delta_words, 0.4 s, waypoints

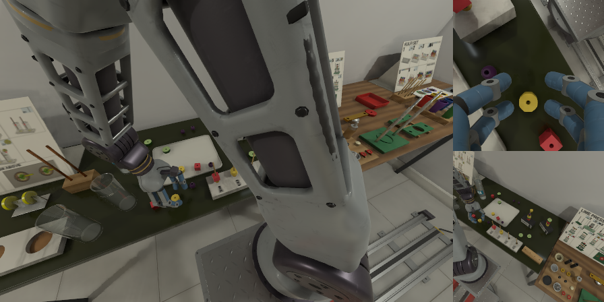R -165 467 226, 34 94 -5, -14 0 -99, 37, tips 18 -26 147, 18 26 147, -18 27 147, -18 -26 146. Base. Head -21 48. Camera 519, 0 75 66, 100 0 0

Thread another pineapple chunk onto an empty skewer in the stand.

R left 1 down 30 away 2 cw 2 open 1t500500500i500500500m500499499r500500500
